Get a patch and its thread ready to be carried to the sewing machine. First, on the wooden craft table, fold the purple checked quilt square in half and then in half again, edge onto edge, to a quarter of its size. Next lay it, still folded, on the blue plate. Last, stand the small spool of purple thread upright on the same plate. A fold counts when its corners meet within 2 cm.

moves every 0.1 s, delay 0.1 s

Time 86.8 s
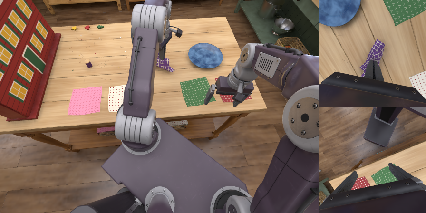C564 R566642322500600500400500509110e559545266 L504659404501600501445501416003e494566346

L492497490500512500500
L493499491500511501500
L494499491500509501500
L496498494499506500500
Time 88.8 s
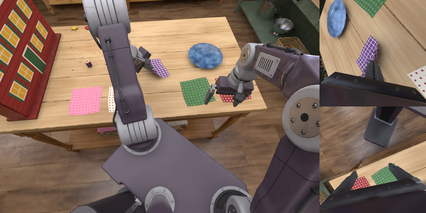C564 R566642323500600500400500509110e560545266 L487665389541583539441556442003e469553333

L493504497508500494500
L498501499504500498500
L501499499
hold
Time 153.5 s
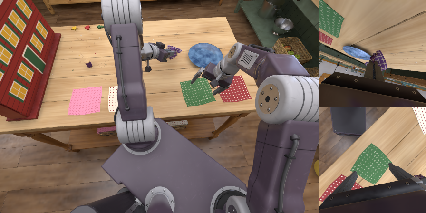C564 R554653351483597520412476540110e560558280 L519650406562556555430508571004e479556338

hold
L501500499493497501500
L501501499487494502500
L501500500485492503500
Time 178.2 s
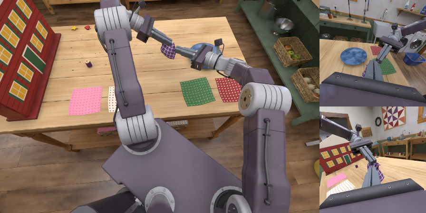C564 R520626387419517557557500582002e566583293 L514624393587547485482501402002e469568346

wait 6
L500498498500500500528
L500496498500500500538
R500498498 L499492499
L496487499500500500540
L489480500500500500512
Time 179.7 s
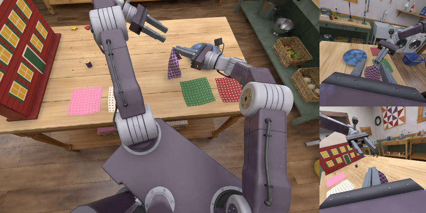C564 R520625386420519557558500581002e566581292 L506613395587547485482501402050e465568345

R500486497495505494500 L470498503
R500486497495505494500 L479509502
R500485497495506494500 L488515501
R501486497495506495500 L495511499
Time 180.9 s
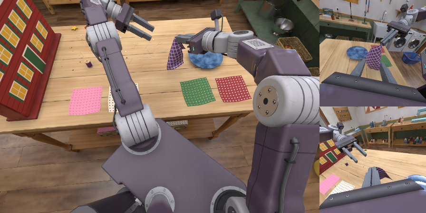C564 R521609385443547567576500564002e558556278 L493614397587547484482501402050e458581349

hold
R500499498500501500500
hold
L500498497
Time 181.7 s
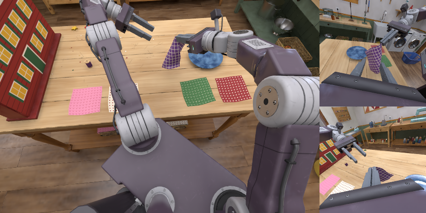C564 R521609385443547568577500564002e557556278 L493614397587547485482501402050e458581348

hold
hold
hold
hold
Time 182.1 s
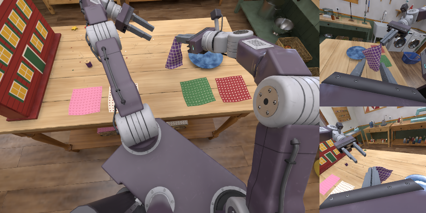C564 R521609385443547568577500564002e557556278 L493614397587547485482501402050e458581348

hold
hold
hold
hold
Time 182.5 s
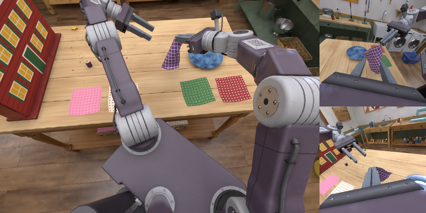C564 R521609385443547568577500564002e557556278 L493614397587547485482501402050e458581348

hold
hold
hold
hold
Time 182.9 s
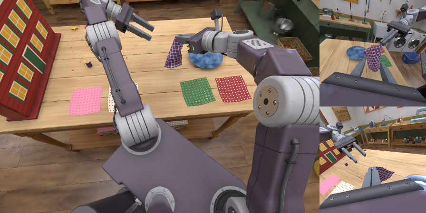C564 R521609385443547568577500564002e557556278 L493614397587547485482501402050e458581348

hold
hold
hold
hold
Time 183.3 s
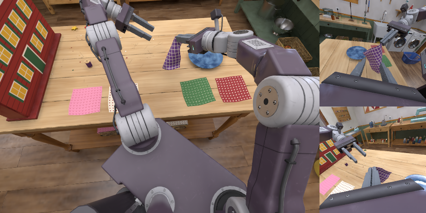C564 R521609385443547568577500564002e557556278 L493614397587547485482501402050e458581348

hold
hold
hold
hold
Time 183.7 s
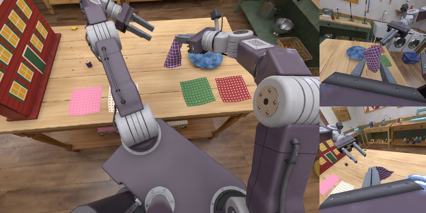C564 R521609385443547568577500564002e557556278 L493614397587547485482501402050e458581348

hold
hold
hold
hold
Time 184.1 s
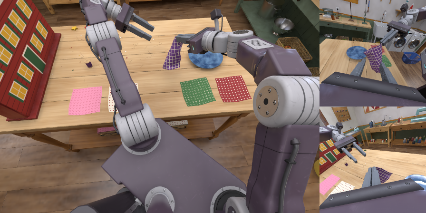C564 R521609385443547568577500564002e557556278 L493614397587547485482501402050e458581348

hold
hold
hold
hold
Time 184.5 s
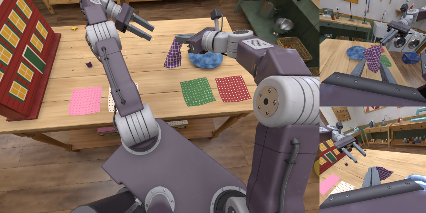C564 R521609385443547568577500564002e557556278 L493614397587547485482501402050e458581348

hold
hold
hold
hold
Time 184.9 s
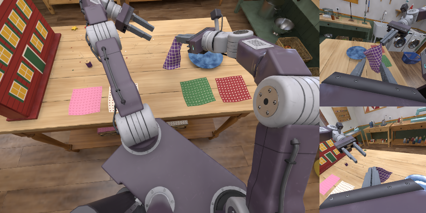C564 R521609385443547568577500564002e557556278 L493614397587547485482501402050e458581348

hold
hold
hold
hold
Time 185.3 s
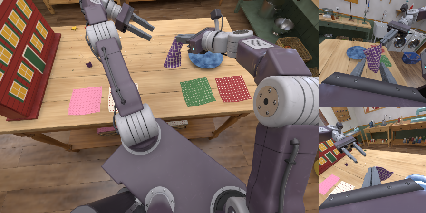C564 R521609385443547568577500564002e557556278 L493614397587547485482501402050e458581348

hold
hold
hold
hold
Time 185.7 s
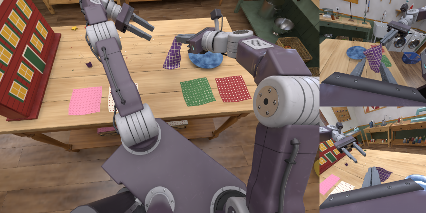C564 R521609385443547568577500564002e557556278 L493614397587547485482501402050e458581348

hold
hold
hold
hold
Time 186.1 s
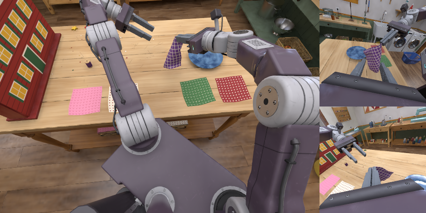C564 R521609385443547568577500564002e557556278 L493614397587547485482501402050e458581348

hold
hold
hold
hold
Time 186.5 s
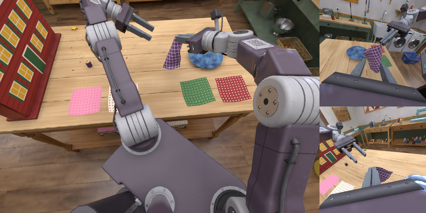C564 R521609385443547568577500564002e557556278 L493614397587547485482501402050e458581348

hold
hold
hold
hold
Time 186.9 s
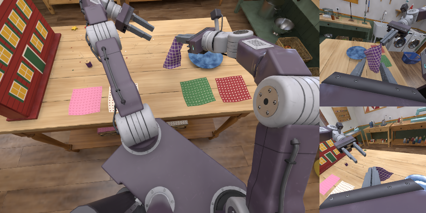C564 R521609385443547568577500564002e557556278 L493614397587547485482501402050e458581348

hold
hold
hold
hold
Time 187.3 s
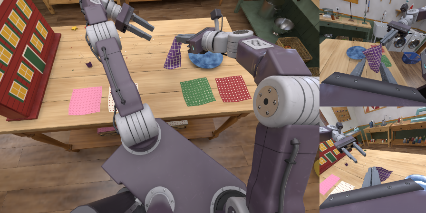C564 R521609385443547568577500564002e557556278 L493614397587547485482501402050e458581348

R505502509502503501500 L492507493504501506507
R510504520503506502500 L482514488508503512513
R513505525503508502500 L476516490509504515500
R513505525504509502500 L474515495509505516507
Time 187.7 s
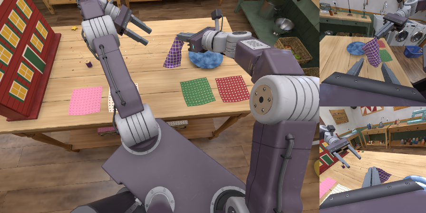C564 R524611392447544572581500559002e558560282 L486619394579559487478507403063e458573345

R513505525504509502500 L473514498509506516500
R513505525504509502500 L472514499509506516507
R513505525504509502500 L472513500508506516500
R513504525504509502500 L472513501507506516507
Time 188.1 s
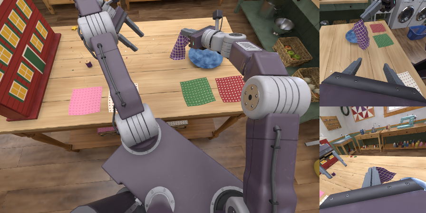C564 R530614403455539580587500549002e558568287 L474626394563577489468513406077e458571343

R513504525504509502500 L471513502507506516500
R511506523504508501500 L470512503507506516506
R503513512503503498500 L470511504507506516500
R493520499503498494500 L470511504506507516500
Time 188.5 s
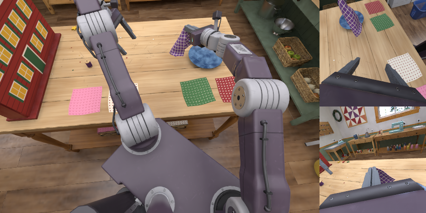C564 R533618411462535586591498541002e557577291 L462631396543590493456514411090e458569342

R485522490503495491500 L469510504506507516500
R479522486503493489500 L469510504506507516500
R475523484502492488500 L470511502505508517500
R472525482501491486500 L472511500504508517500
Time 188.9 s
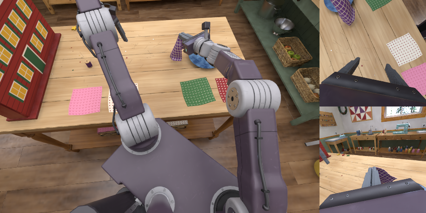C564 R527627408460537584587485548002e555577292 L450636398524597497446511417090e459568342

R469527481502489485500 L472511500504507517500
R469528480503488485500 L474510500504507516500
R474524482503490488500 L484506499503504510500
R479519486502492490500 L495501499
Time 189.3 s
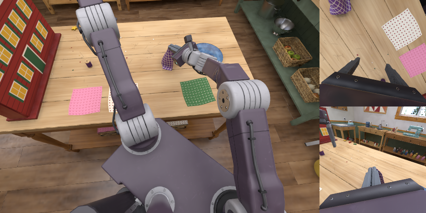C564 R514639401457543579573466559002e550578292 L439641399502600500436502424090e461563340

R482516488502492491500 L500499499500500501500
R482516488502492492500 L500499499
R483517488502493492500
R482517488502493492500
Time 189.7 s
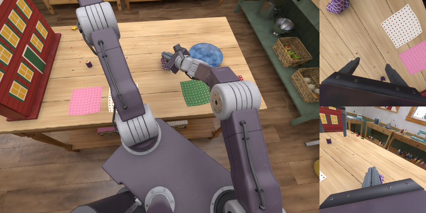C564 R506646397454547575561456565002e546579292 L438641399500600501435501424090e462563340

R482516488502493491500
R482517487501492491500
R476521484502490489500
R471524482504488487500
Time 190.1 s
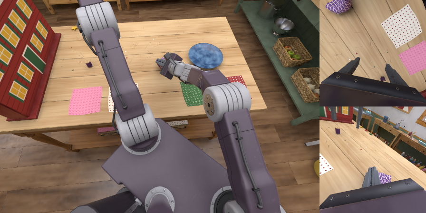C564 R496655391452552570544445571002e541583292 L438641399500600501435501424090e462563340

R471523482504488487500
R474519483502489489500
R479514485501491492500
R484510489501494495500
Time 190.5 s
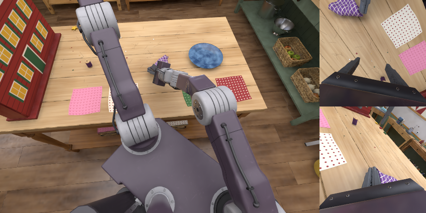C564 R485664385450558565523437574002e535587292 L438641399500600501435501424090e462563340

R490505492
R497501496 L501499499
hold
hold
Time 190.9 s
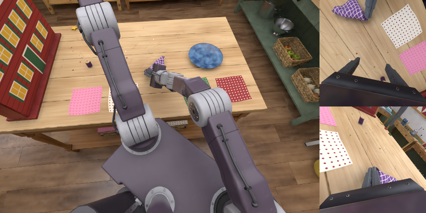C564 R482666384450559564520436575002e533588292 L438641399500600501435501424090e462563340

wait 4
L501499499
hold
hold
hold
R509486500498503504500 L510495500501506500492
R517472501495506509500 L520491501501512500484
R521467500493507512500 L526489502501514500500
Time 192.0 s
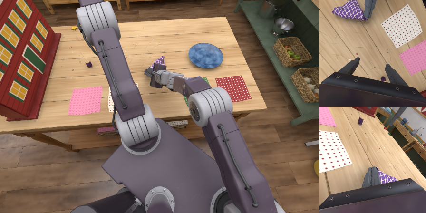C564 R485662384449558564525439575002e536583291 L441640399500600502431501428074e465561339

R521467500493508512500 L526490501501514500491
R520467502493508511500 L525490502501514500500
R520467502493507511500 L524490502501514500492
R520467502493508512500 L524490501501514500500
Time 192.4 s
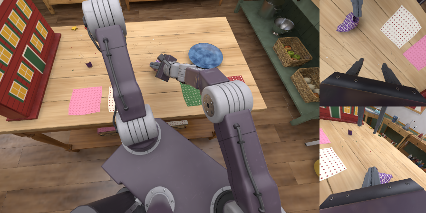C564 R493648386447555564543452577002e542574289 L451636401500600503417502444057e469557338

R520467501494508512500 L525490501501514500492
R519469497494507511500 L525489502501514500500
R518471493493505511500 L525490501501514500491
R518472491493505511500 L524490501502514500500
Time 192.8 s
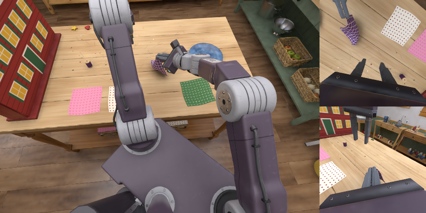C564 R501636386445552565557466575002e546568287 L461632402500600504408502460049e473555337

R519472490493505511500 L525490502502515500500
R518472490493504511500 L525489502501515501500
R518472491493504511500 L524489502501514501500
R519472492493505511500 L524490501501514500500
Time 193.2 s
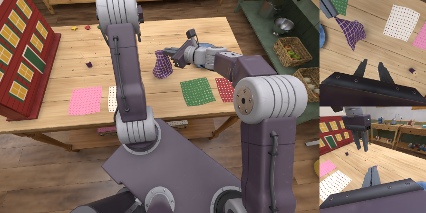C564 R508624382441549564567484573002e552561282 L471628403500600506402501481040e478554336

R517473492494505510500 L525490501501514500500
R510483494496503506500 L525490502501514501500
L523491502501513501500
R500499499 L514494500501508500500
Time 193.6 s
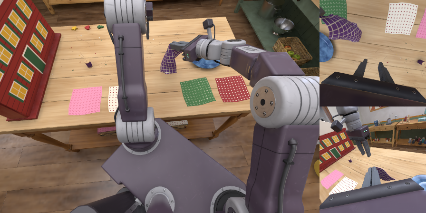C564 R515614380439547564572500569002e556556278 L482624404500600507400500502040e483553336

hold
hold
hold
hold
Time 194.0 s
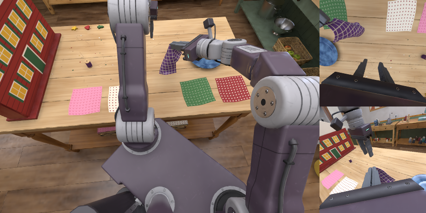C564 R515614380439547564572500569002e556556278 L485623405501600508400500509040e484553335

L501499499
hold
hold
hold
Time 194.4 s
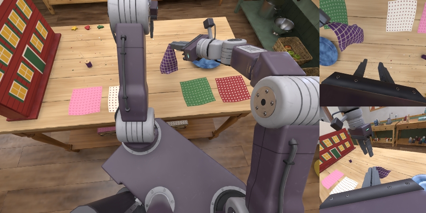C564 R515614380439547564572500569002e556556278 L485623405501600508400500509040e484553335

hold
hold
hold
hold
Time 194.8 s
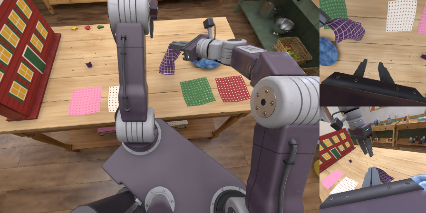C564 R515614380439547564572500569002e556556278 L485623405501600508400500509040e484553335

hold
hold
hold
hold
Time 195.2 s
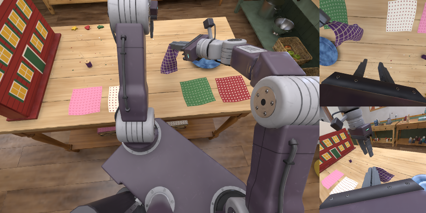C564 R515614380439547564572500569002e556556278 L485623405501600508400500509040e484553335

hold
hold
hold
hold
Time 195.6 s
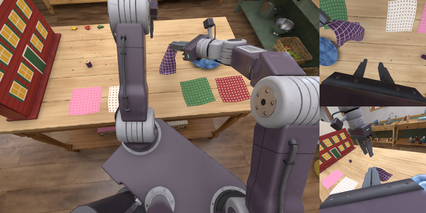C564 R515614380439547564572500569002e556556278 L485623405501600508400500509040e484553335

hold
hold
hold
hold
